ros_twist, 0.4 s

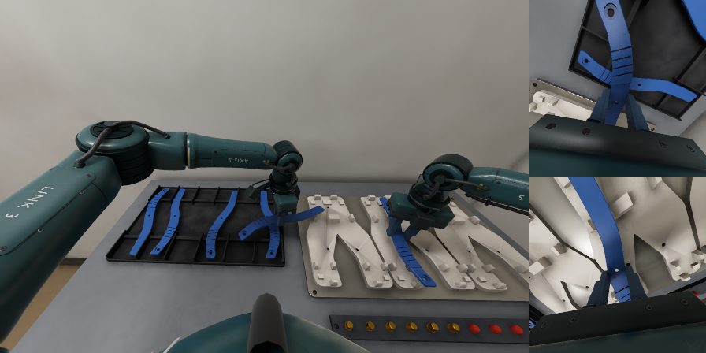R 403 -363 941, 0 0 -100, -33 -94 0, 29. L 455 -39 942, 0 2 -100, 98 21 1, 29. Base. Camera 116 1 1362, 79 1 -62, 1 -100 0

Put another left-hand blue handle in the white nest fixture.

right_twist: {linear: {x: 0.000, y: 0.000, z: 0.000}, angular: {x: 0.00, y: 0.00, z: 0.00}}
right_gripper: {position: 0.012}
left_twist: {linear: {x: -0.041, y: -0.185, z: 0.000}, angular: {x: -0.03, y: -0.03, z: 1.51}}
left_gripper: {position: 0.012}
cmd_vel: {linear: {x: 0.000, y: 0.000}, angular: {z: 0.000}}
